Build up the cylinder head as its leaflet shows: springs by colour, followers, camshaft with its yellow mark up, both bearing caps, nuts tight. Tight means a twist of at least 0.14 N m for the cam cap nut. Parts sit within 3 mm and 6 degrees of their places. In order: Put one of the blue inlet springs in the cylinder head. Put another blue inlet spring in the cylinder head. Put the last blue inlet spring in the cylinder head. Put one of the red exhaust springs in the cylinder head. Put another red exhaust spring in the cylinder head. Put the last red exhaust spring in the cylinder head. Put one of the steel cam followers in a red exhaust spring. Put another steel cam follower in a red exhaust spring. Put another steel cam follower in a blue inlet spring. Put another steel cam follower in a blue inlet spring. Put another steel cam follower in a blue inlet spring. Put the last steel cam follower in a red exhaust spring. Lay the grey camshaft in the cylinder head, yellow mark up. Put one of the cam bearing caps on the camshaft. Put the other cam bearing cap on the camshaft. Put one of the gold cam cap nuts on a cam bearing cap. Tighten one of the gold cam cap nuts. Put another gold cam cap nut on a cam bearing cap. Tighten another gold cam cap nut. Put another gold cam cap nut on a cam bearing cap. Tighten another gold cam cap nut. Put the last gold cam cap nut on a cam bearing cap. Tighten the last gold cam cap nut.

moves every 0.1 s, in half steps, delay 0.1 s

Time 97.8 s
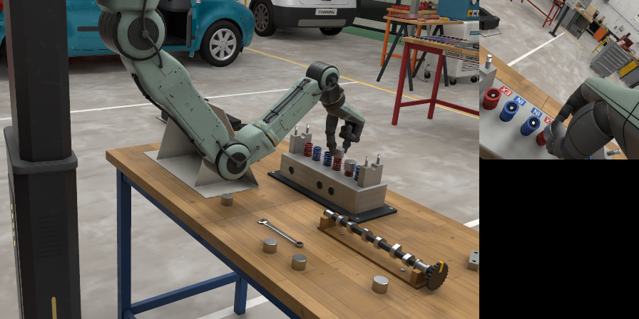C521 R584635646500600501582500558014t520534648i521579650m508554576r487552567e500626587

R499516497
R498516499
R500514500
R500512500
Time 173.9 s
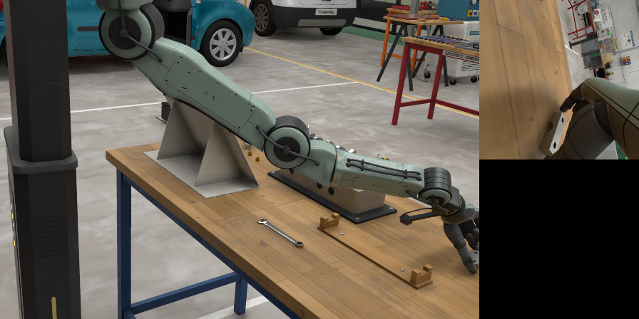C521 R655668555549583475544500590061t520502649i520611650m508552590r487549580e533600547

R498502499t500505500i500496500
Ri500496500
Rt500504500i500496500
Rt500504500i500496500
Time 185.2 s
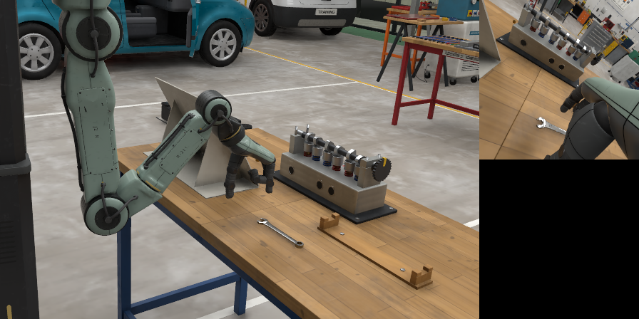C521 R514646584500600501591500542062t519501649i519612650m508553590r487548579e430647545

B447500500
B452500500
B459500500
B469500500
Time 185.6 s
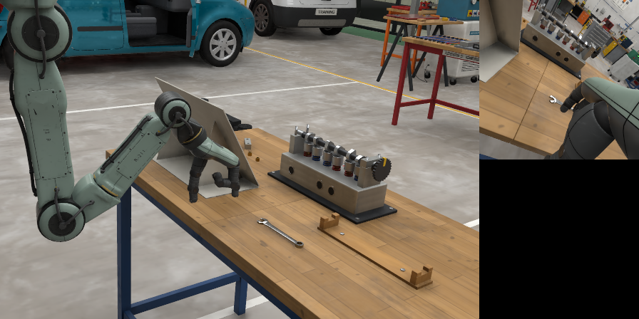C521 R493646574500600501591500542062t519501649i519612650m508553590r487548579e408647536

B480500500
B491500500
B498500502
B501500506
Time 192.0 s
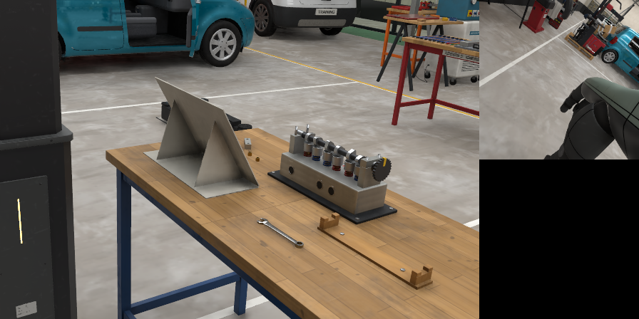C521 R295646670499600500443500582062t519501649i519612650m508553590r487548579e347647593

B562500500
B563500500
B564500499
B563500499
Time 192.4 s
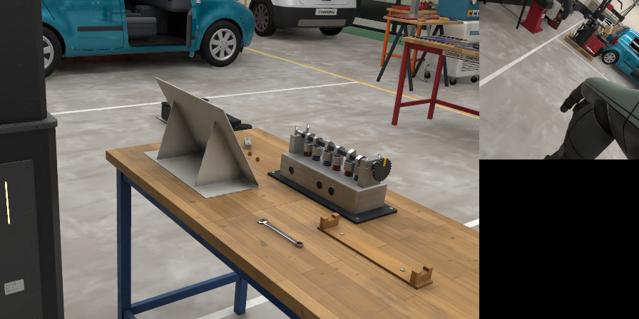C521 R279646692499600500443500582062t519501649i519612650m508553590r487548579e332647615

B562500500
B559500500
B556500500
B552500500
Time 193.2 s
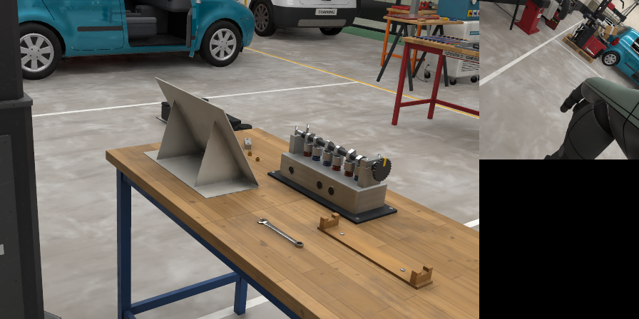C521 R252646733500600500443500582062t519501649i519612650m508553590r487548579e304647656

B526500500
B519500500
B512500499
hold
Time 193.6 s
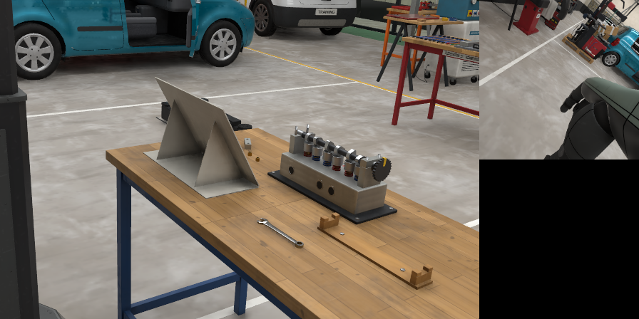C521 R245646743500600500443500582062t519501649i519612650m508553590r487548579e298647666

hold
hold
hold
hold
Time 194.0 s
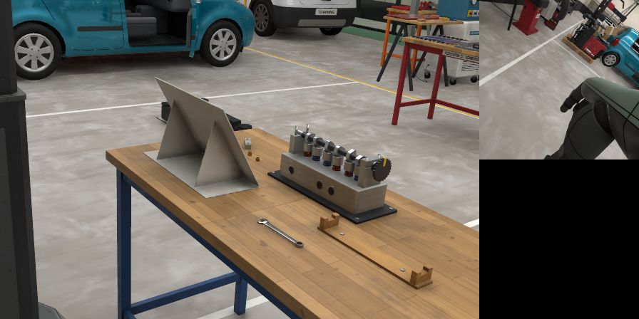C521 R245646743499600500443500582062t519501649i519612650m508553590r487548579e297647666

hold
B502500498
B505500494
B509500489
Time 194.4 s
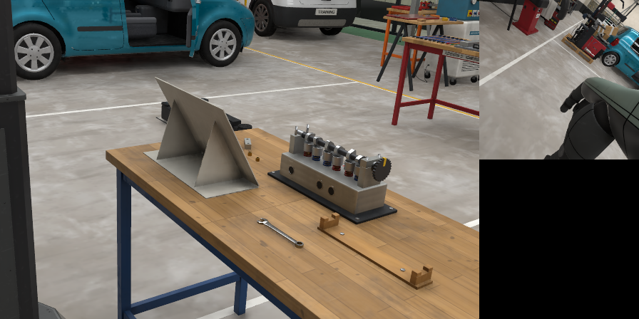C521 R245646744499600500443500582062t519501649i519612650m508553590r487548579e297647667

B513500483
B517500478
B520500474
B524499470
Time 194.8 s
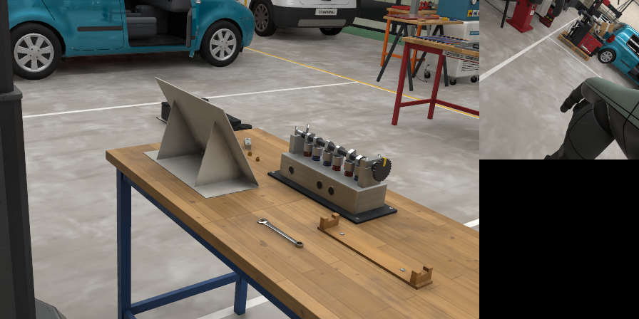C521 R246646751499600500447500585062t519501649i519612650m508553590r487548579e295647672

R502500501 B527499465
B531499462
B534499458
B537498453
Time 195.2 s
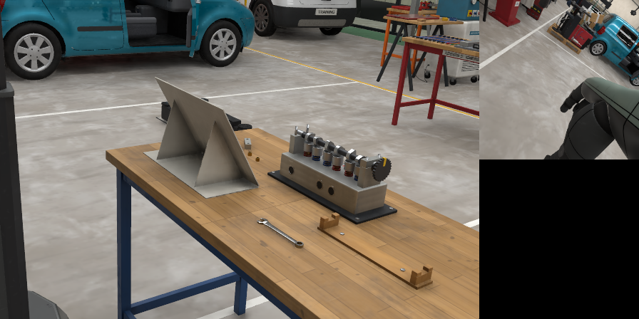C521 R252646767499600500456500590062t519501649i519612650m508553590r487548579e292647683

B540498449
R501500503 B542498448
B544498445
B547497441
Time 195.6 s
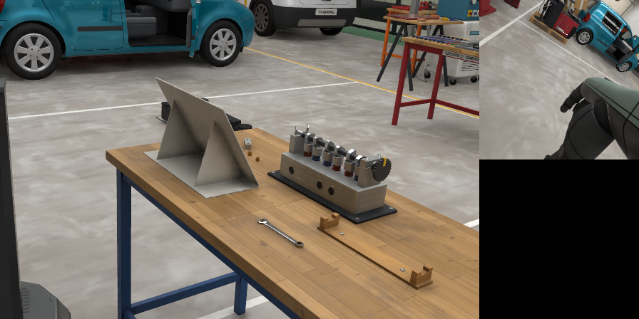C521 R262646790499600500471500596062t519501649i519612650m508553590r487548579e289647701

B549497438
B551497437
B552497435
B553496433
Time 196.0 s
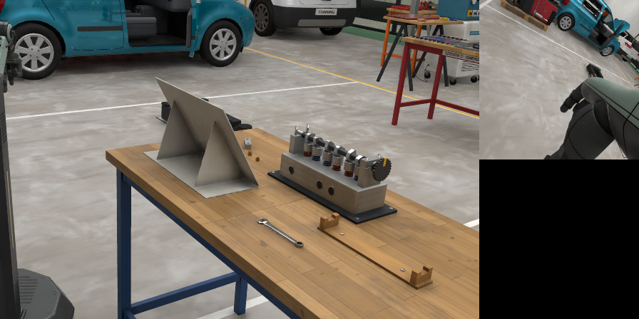C521 R280646816499600500489500599062t519501649i519612650m508553590r487548579e290647723

B554496432
B555496433
B555496432
B556496431
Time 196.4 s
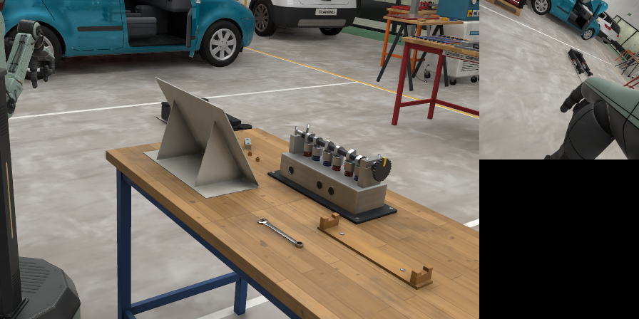C521 R305646839499600500511500599062t519501649i519612650m508553590r487548579e295647747

B556496431
B555496432
B554496433
B553496434
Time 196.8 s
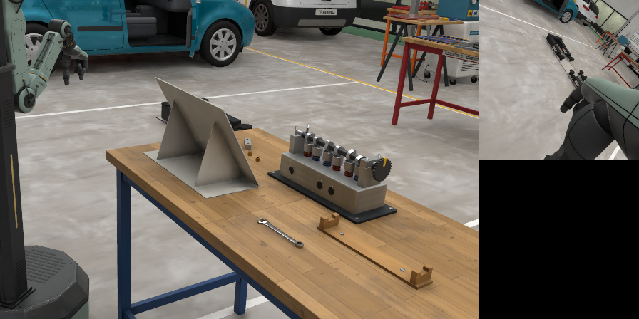C521 R336646858499600500532500595062t519501649i519612650m508553590r487548579e306647770

B551496436
B550497438
B548497441
B547497441
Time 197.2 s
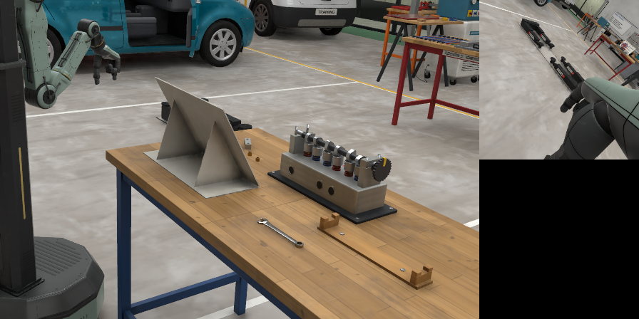C521 R367646869499600500550500587062t519501649i519612650m508553590r487548579e320647788

B545497444
B542497448
B539497452
B536498457
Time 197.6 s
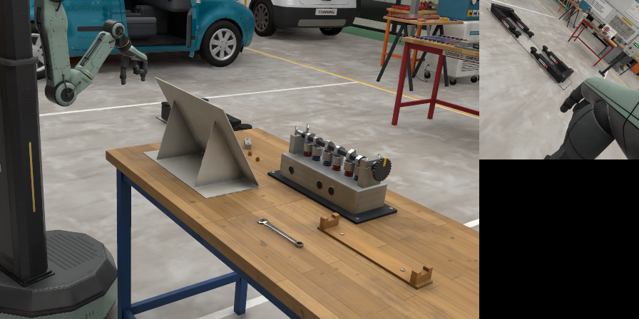C521 R396646873499600500565500576062t519501649i519612650m508553590r487548579e335647802

B533498461
B530498464
B527499469
R498500499 B524499475
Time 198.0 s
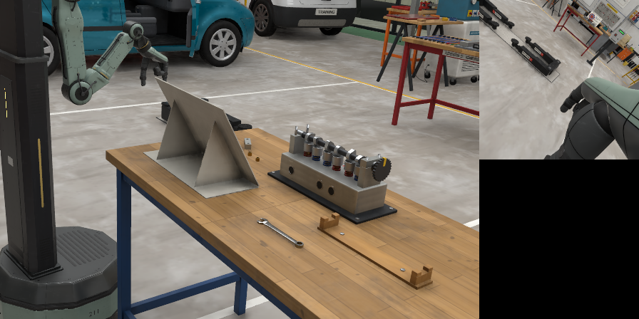C521 R418646872500600500575500567062t519501649i519612650m508553590r487548579e348647810

B520499478
B516499482
R497498501 B512499486
B509499490
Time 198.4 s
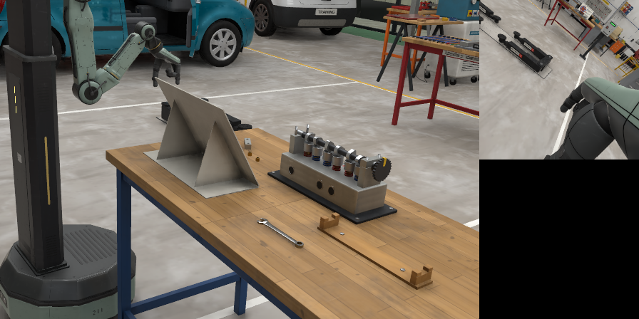C521 R431646871500600501579500561062t519501649i519612650m508553590r487548579e356647815

B505499494
B502499497
B503499498
B507499498
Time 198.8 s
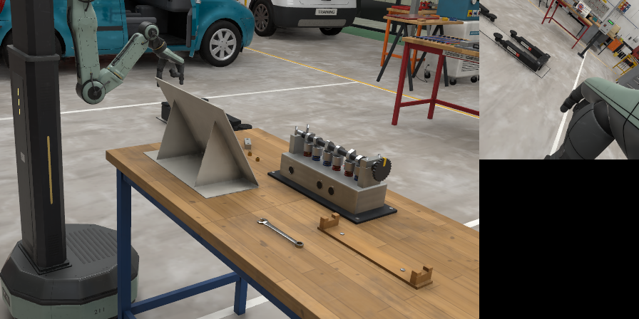C521 R434646871500600501580500560062t519501649i519612650m508553590r487548579e359647816

B512499499
R504502501 B517499502
B522500505
B526500506
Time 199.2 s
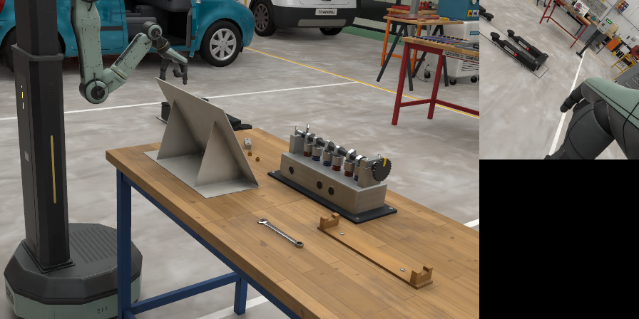C521 R439646872500600501581500558062t519501649i519612650m508553590r487548579e363647818

B530500507
B534500508
B538501509
B542501508
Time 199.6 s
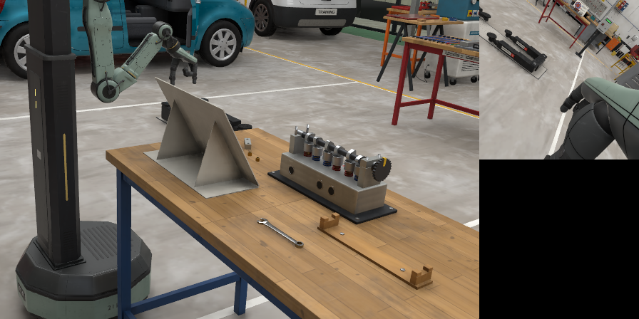C521 R449646879500600501581500558062t519501649i519612650m508553590r487548579e373647826

B545501506
B548501505
B552501505
B555501505
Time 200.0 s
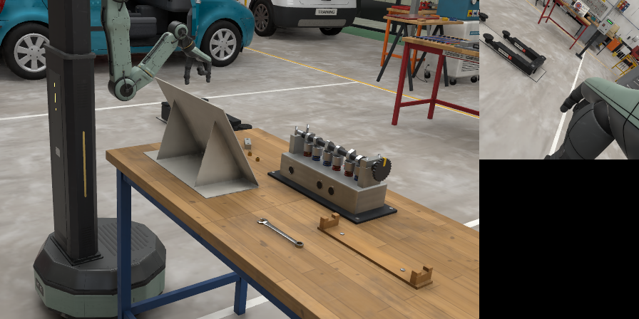C521 R465646892500600501581500559062t519501649i519612650m508553590r487548579e389647837

B557502504
B559502503
B561501500
B563501499
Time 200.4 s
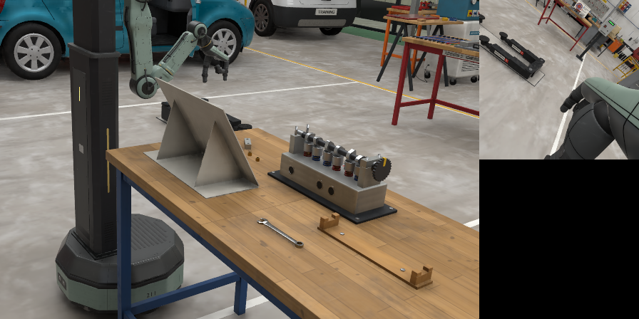C521 R485646907500600501580500559062t519501649i519612650m508553590r487548579e410647852

B564501500
B565501499
B566501498
B567501498
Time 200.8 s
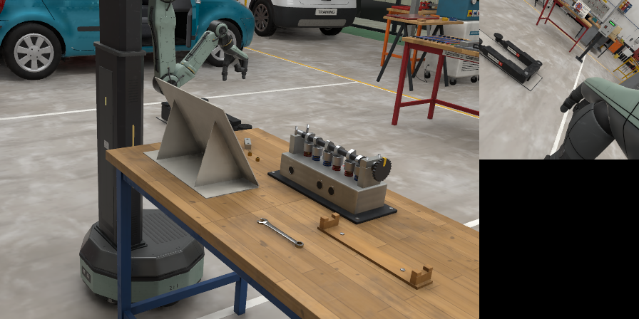C521 R507646924500600501580500560062t519501649i519612650m508553590r487548579e432647869

B566501498
B566501498
B565501498
B564500498
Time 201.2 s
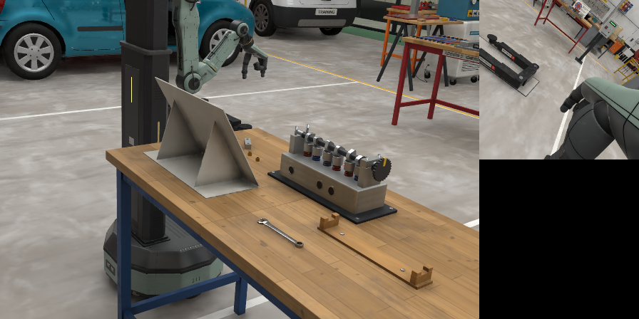C521 R531646942500600501580500560062t519501649i519612650m508553590r487548579e456647887

B564500498
B563500499
B560500500
B557500500
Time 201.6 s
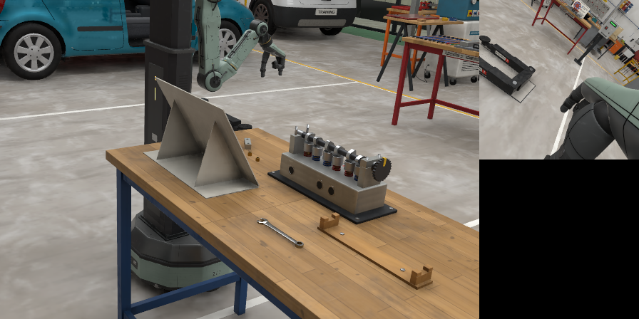C521 R554646958500600501580500559062t519501649i519612650m508553590r487548579e479647903

B555500500
B553500500
B550500500
B547500500
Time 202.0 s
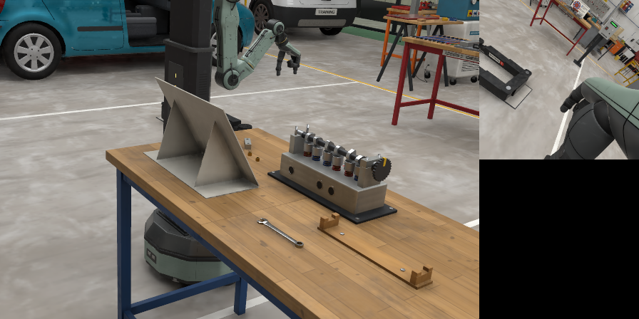C521 R574646973500600501580500559062t519501649i519612650m508553590r487548579e499647918

B543500500
B540500500
B536500500
B532500500
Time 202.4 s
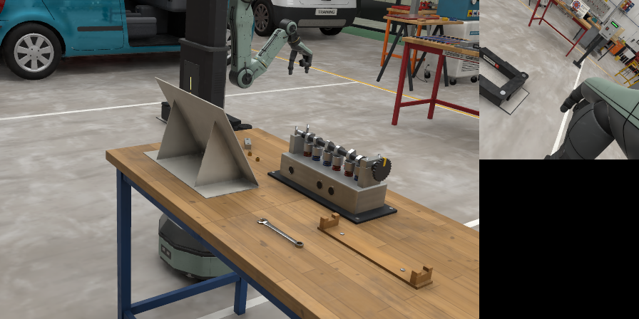C521 R589646984500600500580500559062t519501649i519612650m508553590r487548579e514647929

B528500500
B524500500
B519500500
B515500500
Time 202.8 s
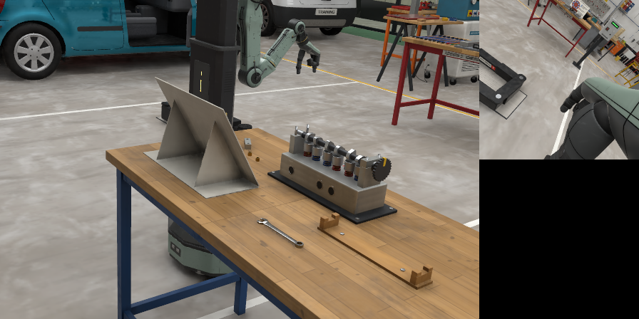C521 R600646992500600500581500559062t519501649i519612650m508553590r487548579e524647937

B510500501
B505501501
hold
B502500498
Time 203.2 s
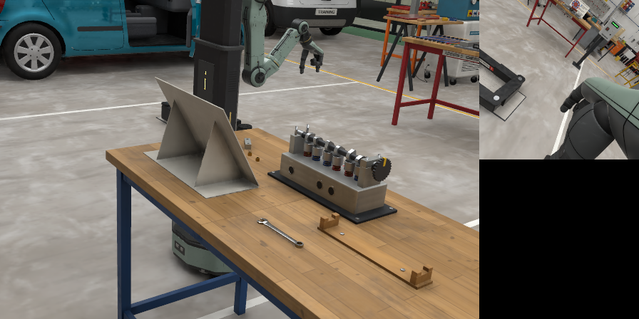C521 R604646994500600500581500559062t519501649i519612650m508553590r487548579e528647940

B504500495
B506500491
B508500487
B510500483
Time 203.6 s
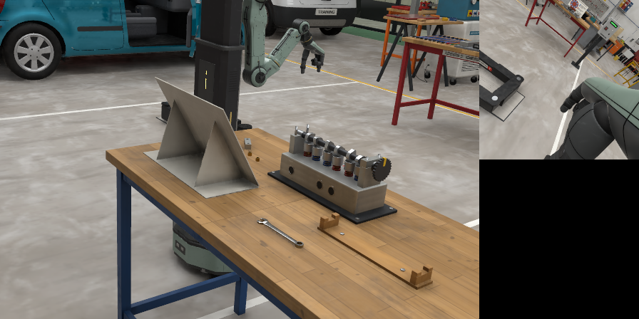C521 R606646994500600501581500558062t519501649i519612650m508553590r487548579e530647940

B512500480
B515500477
B517500474
B519500471
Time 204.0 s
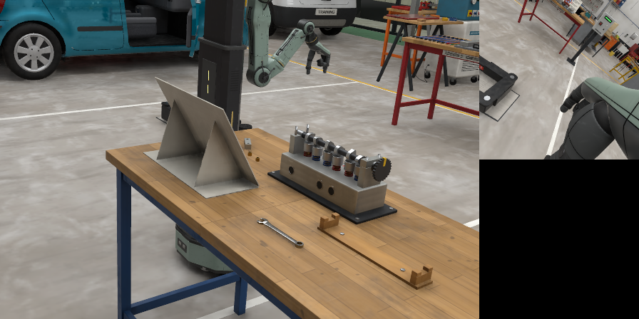C521 R614646991500600501584500553062t519501649i519612650m508553590r487548579e535647942

B520500468
R501500498 B522500464
B524499461
B527499458
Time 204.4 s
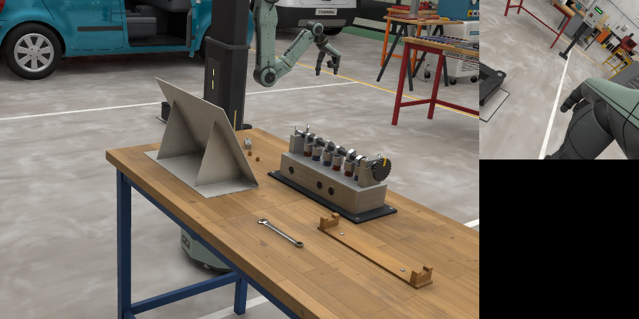C521 R627646986500600501589500545062t519501649i519612650m508553590r487548579e544647944

B528499456
B530499454
B531499451
B533499448
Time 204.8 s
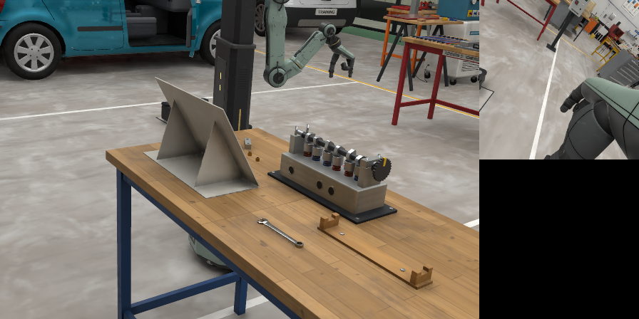C521 R644646977500600501594500534062t519501649i519612650m508553590r487548579e556647946

B534498445
B536498442
R501500498 B538498442
B539498440
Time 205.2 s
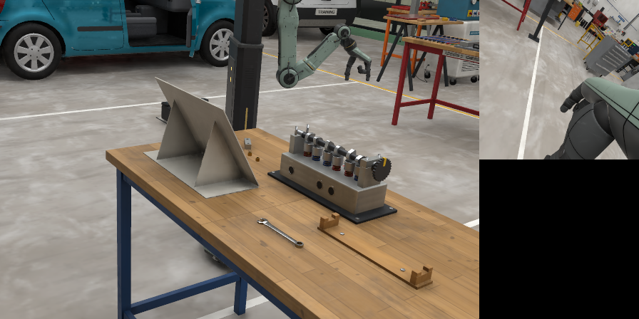C521 R663646962500600501598500518062t519501649i519612650m508553590r487548579e572647946

B540497438
B541497436
B542497437
B543497435
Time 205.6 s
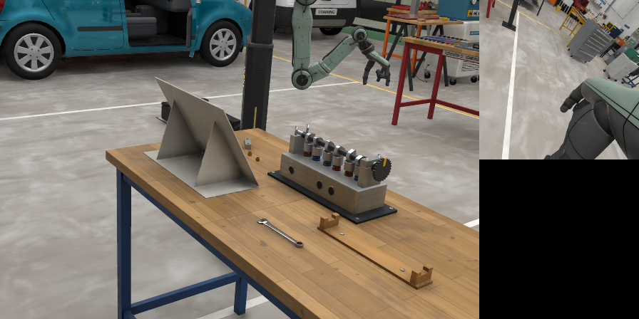C521 R683646941500600501600500499062t519501649i519612650m508553590r487548579e590647942

B543497434
B544497433
B545497433
B546496431
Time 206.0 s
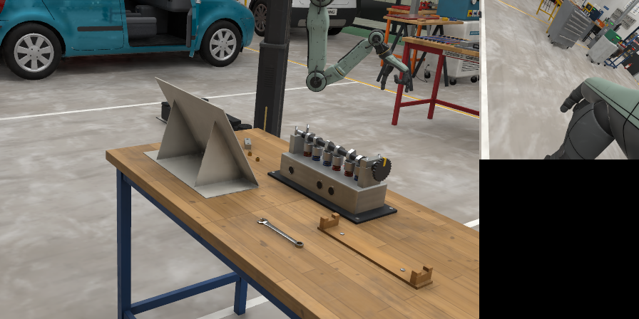C521 R699646915500600501598500479062t519501649i519612650m508553590r487548579e608647935

B547496430
B547496431
B547496431
B547496431
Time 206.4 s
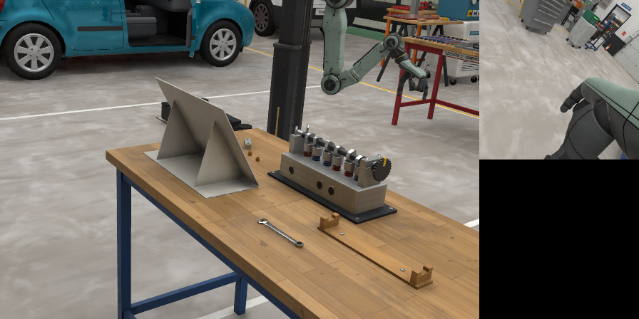C521 R710646884500600501591500458062t519501649i519612650m508553590r487548579e626647923

B547496431
B547496430
B547496430
B547496431
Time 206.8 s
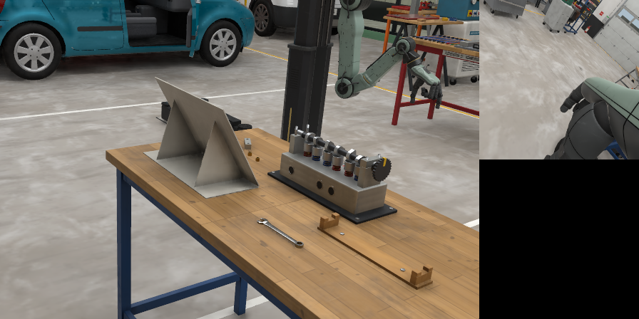C521 R714646851500600500579500439062t519501649i519612650m508553590r487548579e640647908

B547497431
B546497432
B546496431
B545496432
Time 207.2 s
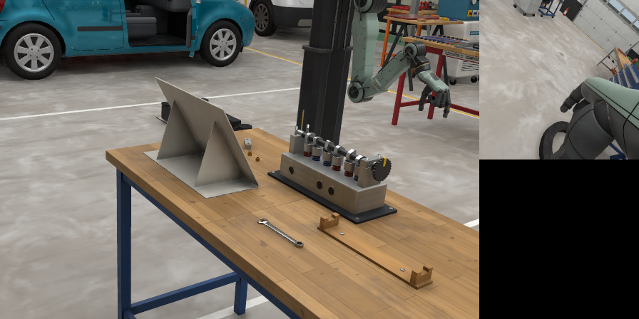C521 R711646818500600500564500423062t519501649i519612650m508553590r487548579e652647889

B544497435
B543497437
B543497436
B542497438
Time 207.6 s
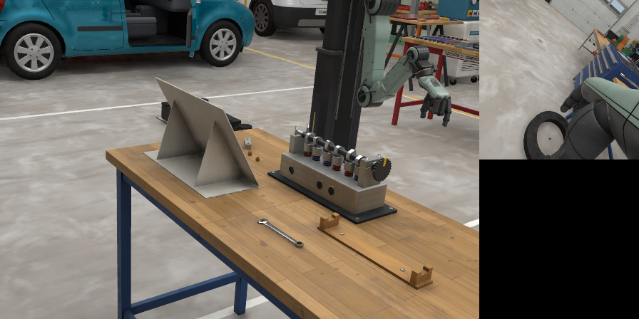C521 R701646787501600500547500412062t519501649i519612650m508553590r487548579e658647870

B540497440
B540497442
B539497445
B537497447
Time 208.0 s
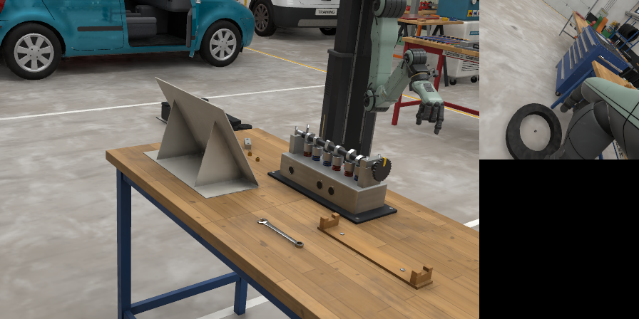C521 R686646762501600500528500404062t519501649i519612650m508553590r487548579e660647851

B535498449
B534498453
B533498454
R500500500 B532498456
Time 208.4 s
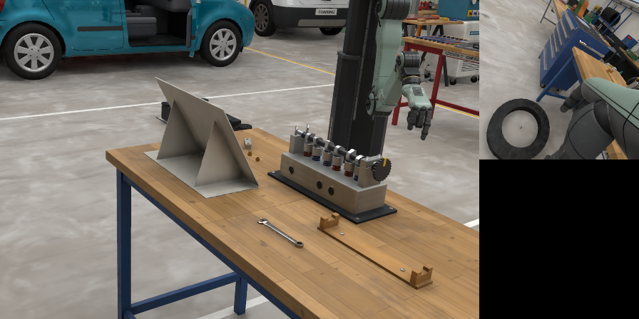C521 R669646742501600500512500401062t519501649i519612650m508553590r487548579e659647835

B530498459
B528499462
B526499465
B524499467
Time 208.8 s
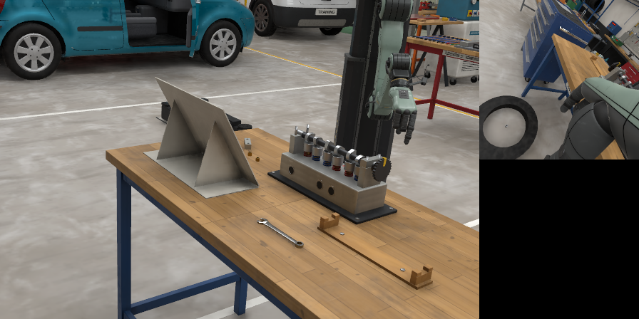C521 R653646728501600500497500400062t519501649i519612650m508553590r487548579e656647821

B523499469
B521499472
B519499475
B517499477
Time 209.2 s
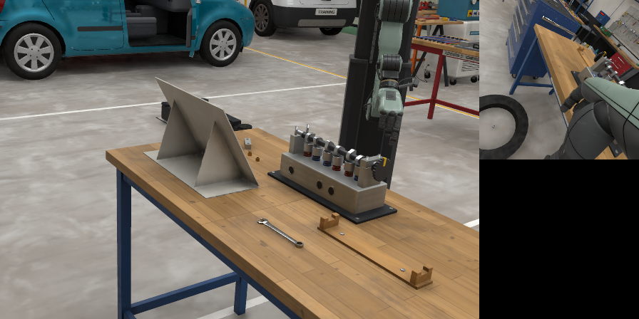C521 R639646719501600500486500401062t519501649i519612650m508553590r487548579e653647811

B514499480
R502500501 B512500483
B511500484
B509500486
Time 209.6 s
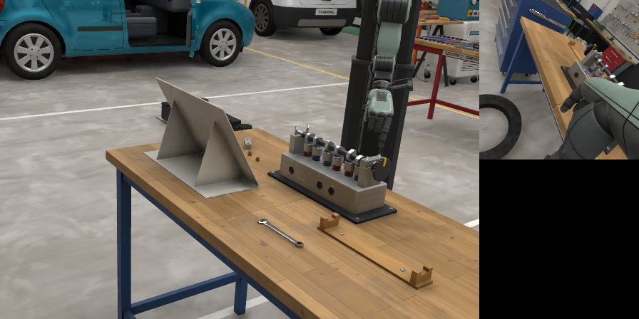C521 R630646713501600500480500402062t519501649i519612650m508553590r487548579e650647805

B507500489
B505500492
B502500495
hold
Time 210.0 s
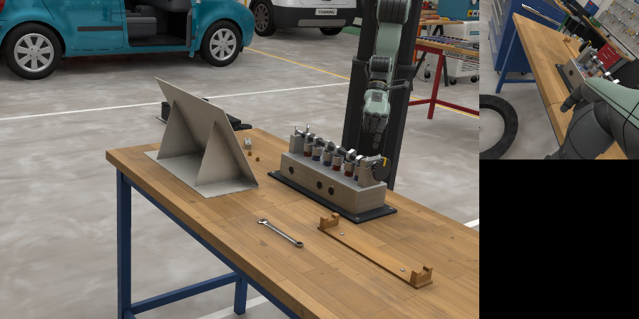C521 R626646711501600500477500403062t519501649i519612650m508553590r487548579e648647802

hold
R500498500 B500500500
R500490500e500488500
R500476500e500474500
